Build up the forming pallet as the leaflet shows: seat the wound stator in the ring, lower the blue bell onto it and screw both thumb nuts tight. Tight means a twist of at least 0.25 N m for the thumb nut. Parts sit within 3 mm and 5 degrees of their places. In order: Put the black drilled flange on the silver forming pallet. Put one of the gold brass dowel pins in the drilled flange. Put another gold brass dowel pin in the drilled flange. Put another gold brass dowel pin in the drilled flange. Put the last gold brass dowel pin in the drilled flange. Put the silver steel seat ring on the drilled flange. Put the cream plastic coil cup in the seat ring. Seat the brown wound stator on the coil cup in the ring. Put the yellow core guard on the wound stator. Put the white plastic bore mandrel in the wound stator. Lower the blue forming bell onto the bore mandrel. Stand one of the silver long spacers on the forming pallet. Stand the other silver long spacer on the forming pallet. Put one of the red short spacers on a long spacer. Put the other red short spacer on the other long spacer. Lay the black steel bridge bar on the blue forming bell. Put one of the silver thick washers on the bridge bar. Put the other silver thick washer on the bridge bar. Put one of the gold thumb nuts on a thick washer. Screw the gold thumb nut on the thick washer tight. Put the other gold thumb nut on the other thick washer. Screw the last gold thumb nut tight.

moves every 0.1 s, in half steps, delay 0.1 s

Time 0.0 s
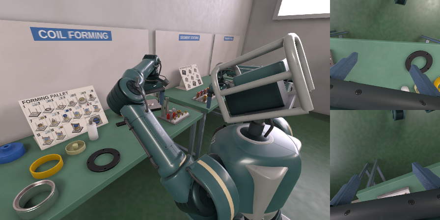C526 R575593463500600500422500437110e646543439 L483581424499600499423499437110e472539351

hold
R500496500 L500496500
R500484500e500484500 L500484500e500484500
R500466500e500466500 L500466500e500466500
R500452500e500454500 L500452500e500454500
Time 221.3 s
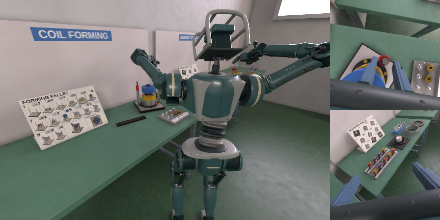C526 R641541545498547588600500503110e673515428 L484593589529591529570500429032e458530501

L441498427495504504526e448500436
L447502435496506505500e456506443
L456504446496506505500e466506453
L462504451495504504500
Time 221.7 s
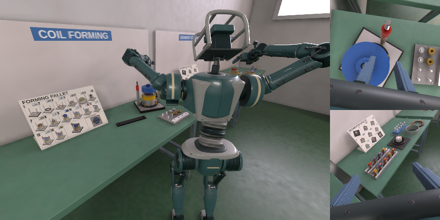C526 R640541545498547588600500503110e673515428 L472593575527593526568501426045e448529489

L458506442495504504500
L446508423494506505500
L437508405495506506500
L437508392493506508500
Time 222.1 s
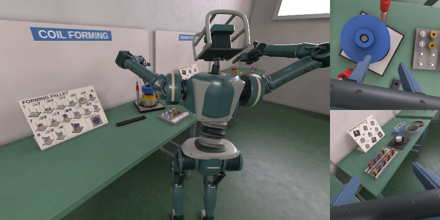C526 R641541545498547588600500503110e673515428 L462594561525595521565500424058e441531478

L447510392492506506500
L457510399494506505500e458590416
L468508416494506505500e464622440
L480506437495506504500e474654477
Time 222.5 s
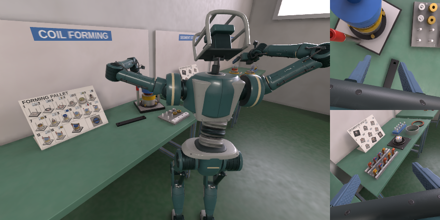C526 R641541545498547588600500503110e673515428 L452595540522596518561501421058e431545457

L485510448495506504500e495674506
L484520439495504504500e511656504
L479540427494502505500e520620477
L474570421494502505500e522588447
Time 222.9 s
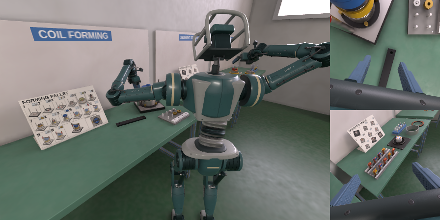C526 R640541545498547588600500503110e673515428 L449598528520597515558501419058e429579455

L477594432495502506500e521560423
L484612449e518528418
L490612470497502502500e515510431
L493606485e513510455
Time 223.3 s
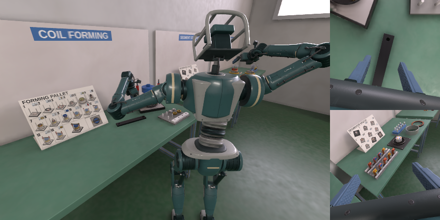C526 R641541545498547588600500503110e673515428 L445618515518598513557500418058e434594441

L497586492498500501500
L498560497
L500532500
L500514500
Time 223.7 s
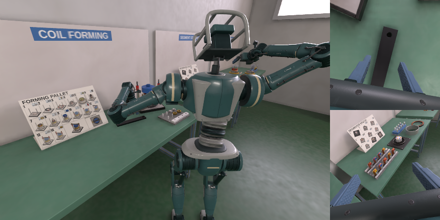C526 R640541545498547588600500503110e673515428 L444634514517598512557500418058e436596434

hold
hold
L492510493
L482522486
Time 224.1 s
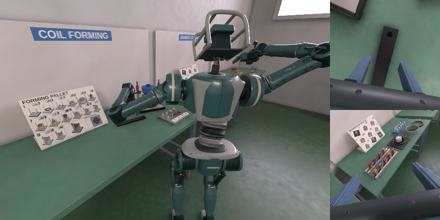C526 R641541545498547588600500503110e673515428 L444635514517598512557500418058e436596434

L468536479500502500500
L462546477
L470550480
L484546489
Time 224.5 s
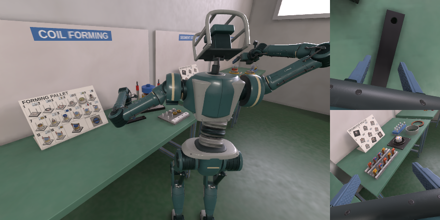C526 R641541545498547588600500503110e673515428 L438644510517598512556500417058e439599430

L495534496
L499522498
L500510500
hold
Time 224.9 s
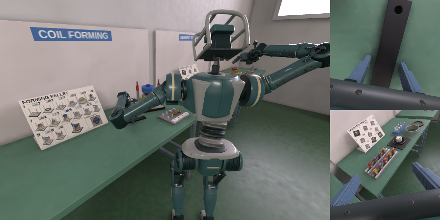C526 R641541545498547588600500503110e673515428 L436650509517598512556500417058e440601429

hold
L500500500500500500460
L500500500500500500460
L500500500500500500460
L500500500500500500460
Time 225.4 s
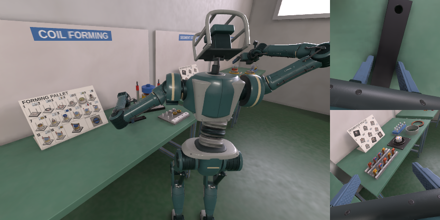C526 R641541545498547588600500503110e673515428 L436650509517598512556500417044e440601429

L500500500500500500490
L500500500500500500490
L500500500500500500490
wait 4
L500486500
L500472500
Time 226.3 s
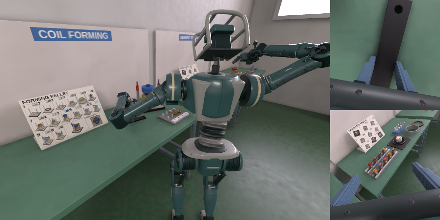C526 R641541545498547588600500503110e673515428 L436650509517598511556500417040e440601429

L501450504
L503434508
L510406520500502500500
L517390535500504500500
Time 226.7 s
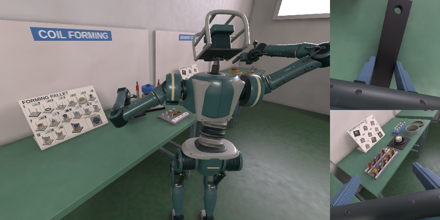C526 R640541545498547588600500503110e673515428 L437640510517598511556500417040e439599429

L526386553503506500500
L533392566502506499500
L540400578500506500500
L543408585500506500500
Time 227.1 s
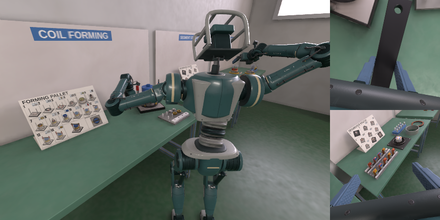C526 R640541545498547588600500503110e673515428 L443618521518598510553499415040e432588441

L547416590503506500500
L547420593503506500500
L548420595503506500500e527356593
L547422597503506500500
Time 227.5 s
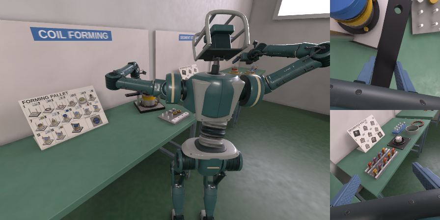C526 R640541545498547588600500502110e673515428 L452602540518598509549499413040e429557459

L550424598502506499500
L549424596503508500500
L546428589503508500500
L539438576
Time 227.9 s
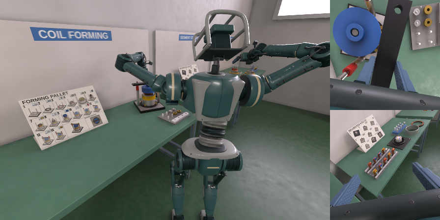C526 R640541545498547588600500502110e673515428 L463587560518598508544499410040e439536479

L528452556502502499500
L517466535502502499500
L505482516
L501490504
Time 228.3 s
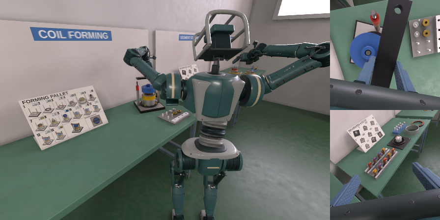C526 R640541545498547588600500503110e673515428 L468579571519598508542499409040e449530491

hold
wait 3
L500494497
hold
L500492497
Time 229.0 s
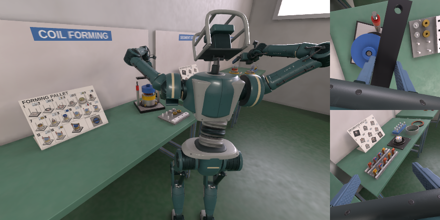C526 R640541545498547588600500503110e673515428 L468579571519598509543500409040e450529492

hold
hold
L496502511
L490510523
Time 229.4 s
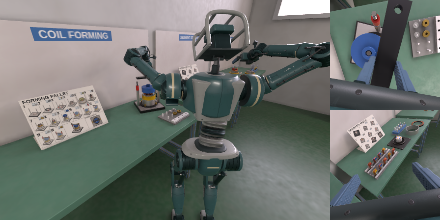C526 R640541545498547588600500503110e673515428 L468579571519598509543500409040e450529491

L484516538500500503500
L482518542
L484520535
L488518524
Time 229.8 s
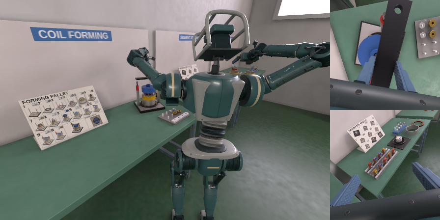C526 R640541545498547588600500503110e673515428 L465583578518598508542500409040e454532498

L493514511
L498508501
L500506497
L500506497
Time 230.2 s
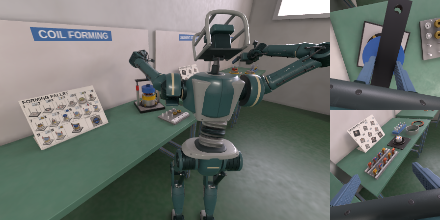C526 R640541545498547588600500503110e673515428 L463587581518598508542500409040e455534501

L500508497
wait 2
L502504499
L503502498
L504500499
L501500502
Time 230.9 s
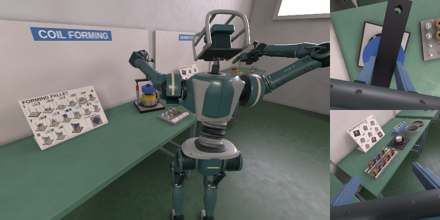C526 R640541545498547588600500503110e673515428 L464587581518598509542500409040e455534501

L500500503
L497500502
L496500501
L494500499
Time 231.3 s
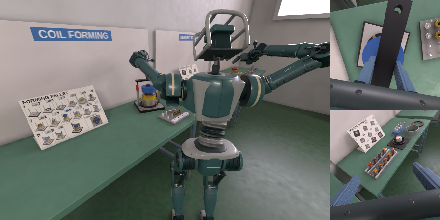C526 R641541545498547588600500503110e673515428 L464587581518598508542500409040e455534502

L495500496
L498500494e492504496
L501500494
L506494498
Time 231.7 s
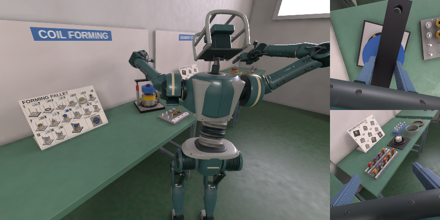C526 R640541545498547588600500503110e673515428 L463588581518598508542500409040e454535501

L507490499
L508490501
L506490501
L504490502
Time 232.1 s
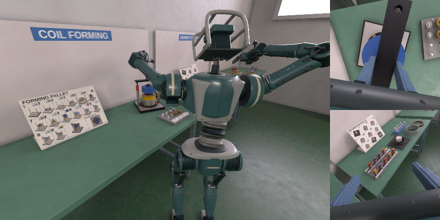C526 R640541545498547588600500503110e673515428 L463589581517598508542500409040e454535501

L503494500
L503496500
hold
hold
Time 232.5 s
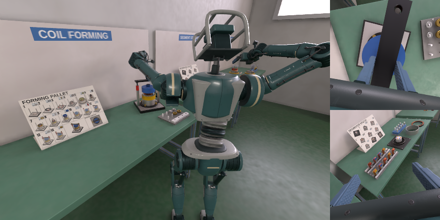C526 R640541545498547588600500503110e673515428 L463589581518598508542500409040e454535501

hold
L503506500
L503520500
L502528499
L500522500
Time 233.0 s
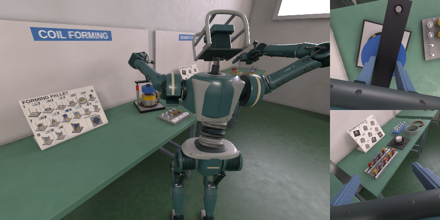C526 R640541545498547588600500503110e673515428 L463592581518598508542500409040e454536501

L502516499
L502512499
L502504499
hold
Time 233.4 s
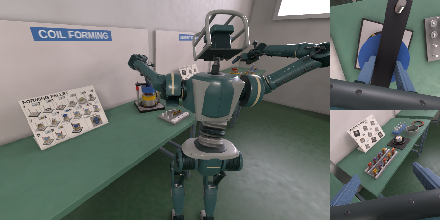C526 R640541545498547588600500503110e673515428 L463597581518598508542500409040e453538501

hold
hold
L502502499500500500510
hold
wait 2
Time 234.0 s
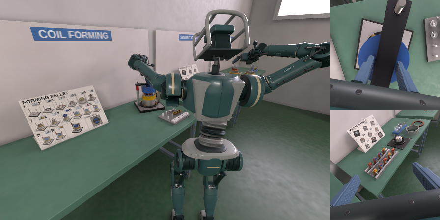C526 R641541545498547588600500503110e673515428 L463597581518598508542500409050e453538501

L498494501
L501480502
L505468496500498500500
L507464489500496500500
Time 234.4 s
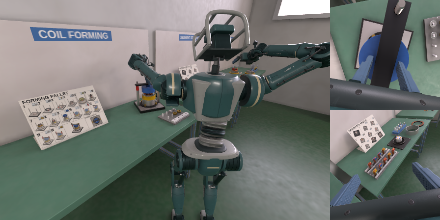C526 R640541545498547588600500503110e673515428 L463595581518598508542500409050e453537501

L510468477500492500500
L518478461498486501500
L523488454498482501492
L526496455500482500500e473492458
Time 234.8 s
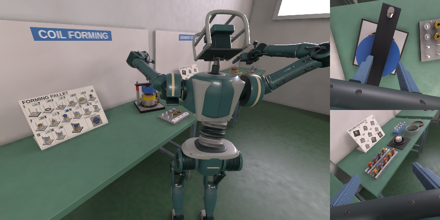C526 R641541545498547588600500503110e673515428 L466589576517598509548500412050e451533496

L537498453499478498500
L558500448499470498500
L577498443498466501500
L588500444498464501500
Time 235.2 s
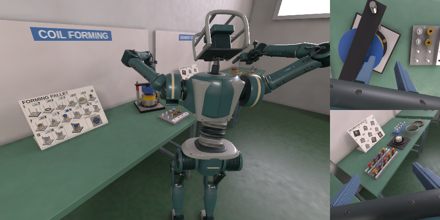C526 R640541545498547588600500503110e673515428 L474588566515598512562500422042e446530487

L583500454497466500500
L564500465497474500500
L555502473497478500500
L558508473499478498500e516482505
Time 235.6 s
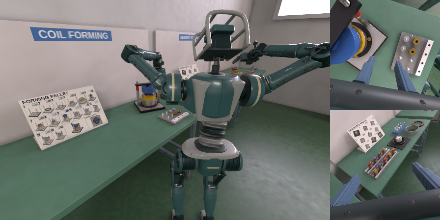C526 R641541545498547588600500503110e673515428 L491588556511598514579500438042e449523483

L567524469499476498500e523480510
L576550464500472500500e522494526
L571576468498472501500e514518545
L554600476499478498500e507538555
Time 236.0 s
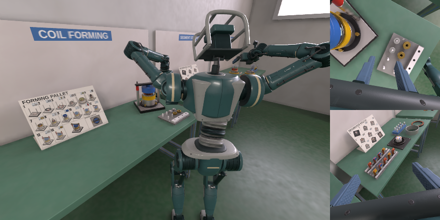C526 R641541545498547588600500503110e673515428 L504594550508598516589500454042e453519486

L533616484499486498500e508546557
L518622491500492500500e513544556
L508616497e518540552
L502606499e517538545
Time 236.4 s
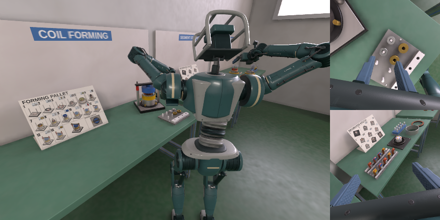C526 R640541545498547588600500503110e673515428 L513617546506599516593500464042e456528498

L500586500
L500558500
L498532501
L498512501
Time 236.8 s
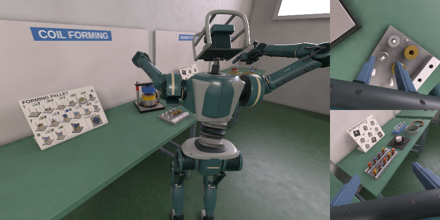C526 R640541545498547588600500503110e673515428 L513635545506599516593500464042e459535506

hold
hold
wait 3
L500500503
hold
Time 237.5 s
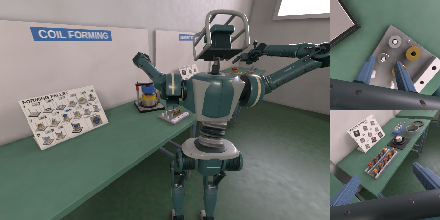C526 R641541545498547588600500503110e673515428 L513637545506599516593500464042e460535506

hold
hold
L500512500
L498524501
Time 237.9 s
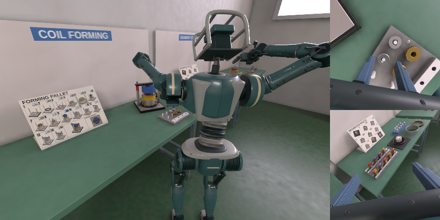C526 R641541545498547588600500503110e673515428 L513637546506598516593500464042e460535506

L498534501
L498534501
L498528501
L498518501
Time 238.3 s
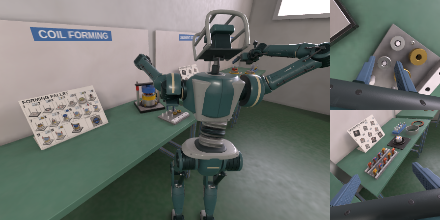C526 R641541545498547588600500503110e673515428 L513644546506599516593500464042e461538509

L500508500
hold
hold
L500500500500500500460
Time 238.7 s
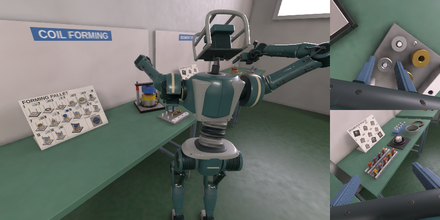C526 R641541545498547588600500503110e673515428 L513645546506599516593500464042e462540510

L500500500500500500460
L500500500500500500463
hold
hold
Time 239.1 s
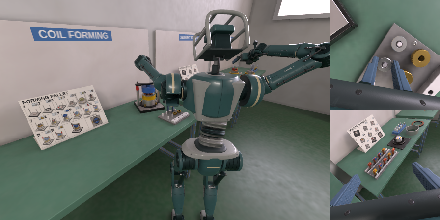C526 R641541545498547588600500503110e673515428 L513645546506599516593500464029e462540510

hold
L500486500
L500470500
L497462500500498500500
L488460501
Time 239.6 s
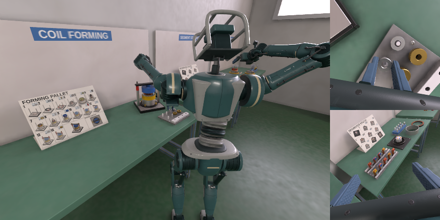C526 R641541545498547588600500503110e673515428 L513641546506598516593500464029e461538509

L466452506500494500500
L443442508500490500500
L419432510500486500500
L404428513500484500500e436498421
